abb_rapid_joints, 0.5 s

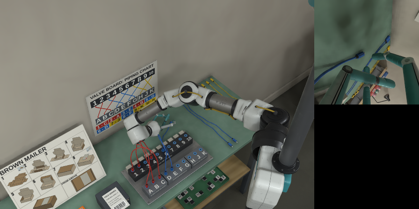R joints 82 23 -131 52 -107 100 -35, 523 -456 32, -31 -83 -47, -17 -44 88, 50, tips 0 54 154, 18 10 200, -17 10 200. Torso joints 403. Base. Camera 153 752 1565, 23 -63 -74, -95 -32 -2
MoveAbsJ [82.4,23.5,-130.7,52.0,-106.7,100.4,-34.8], vmax, fine, tool0;
g_MoveTo 49.8;
Set_thumb [0.0,53.6,154.2];
Set_index [17.6,10.1,199.9];
Set_middle [-17.3,10.1,199.8];
Set_torso [403.4];
Set_base [0.0,0.0,0.0];

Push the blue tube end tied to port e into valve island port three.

MoveAbsJ [79.5,21.6,-130.5,48.5,-107.1,98.9,-35.2], vmax, fine, tool0;
g_MoveTo 49.9;
Set_thumb [0.0,53.7,154.0];
Set_index [18.2,10.2,199.8];
Set_middle [-17.8,10.7,199.8];
Set_base [-0.1,0.0,0.0];
